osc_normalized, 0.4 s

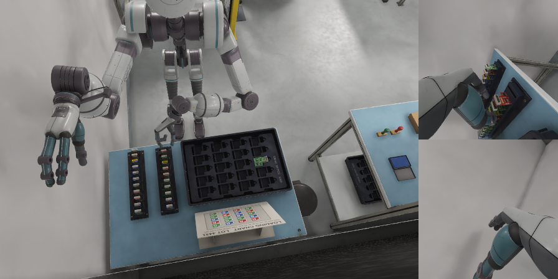R 930 -234 904, 81 0 -59, 59 -1 81, 119, tips 21 -14 152, 30 130 154, 6 130 154. L 546 -94 129, 70 9 -70, -14 99 -1, 26, tips 21 -27 153, 22 -90 155, 9 -55 92. Base. Camera 1155 101 1582, -40 3 -92, 5 100 2

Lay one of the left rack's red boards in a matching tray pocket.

[0.000, 0.000, 0.000, 0.000, 0.000, 0.000, -1.00, 0.000, 0.000, 0.000, 0.000, 0.000, 0.000, 0.000, 0.000, 0.000, 0.078, -0.089, -0.214, 0.032, -0.021, -0.029, 0.57, 0.000, 0.000, 0.000, 0.000, 0.000, 0.000, 0.000, 0.000, 0.000, 0.000, 0.000, 0.000]
